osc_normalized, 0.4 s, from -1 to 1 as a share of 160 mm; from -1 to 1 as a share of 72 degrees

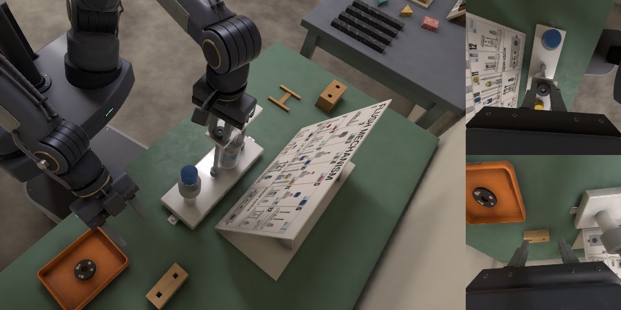R 498 -199 114, 55 -9 -83, 16 99 0, 55. L 556 41 228, 0 0 -100, -100 3 0, 24. Base. Camera 714 -297 758, -17 49 -86, 86 50 11

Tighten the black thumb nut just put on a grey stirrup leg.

[0.000, 0.000, 0.000, 0.000, 0.000, 0.000, 0.00, -0.003, 0.001, 0.005, -0.001, 0.000, -0.680, 0.70, 0.000, 0.000, 0.000]
